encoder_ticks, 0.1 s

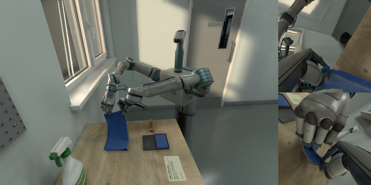R joints 124 29 61 83 -55 -53 2, 647 -45 1038, 24 -17 -96, 57 82 -1, 0, tips 19 42 120, 20 60 122, 6 36 87, -8 31 78, -18 32 70. L joints 130 27 46 80 15 -66 -104, 586 12 1038, 43 -31 -85, 58 82 -1, 0, tips 17 -40 121, 22 -59 122, 7 -36 87, -8 -31 78, -18 -32 70. Torso joints 756. Camera 908 642 1497, -54 -73 -42, -79 61 -5
3459,2380,2746,2995,1418,1445,2070,0,19,42,120,20,60,122,6,36,87,-8,31,78,-18,32,70,3530,2352,2566,2960,2222,1298,865,0,17,-40,121,22,-59,122,7,-36,87,-8,-31,78,-18,-32,70,756

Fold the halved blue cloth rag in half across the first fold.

3456,2370,2745,2986,1417,1447,2073,0,20,50,117,20,44,116,6,37,87,-8,31,78,-18,32,70,3526,2354,2565,2956,2222,1293,863,0,21,-51,117,20,-45,117,7,-36,87,-8,-31,77,-17,-32,71,756
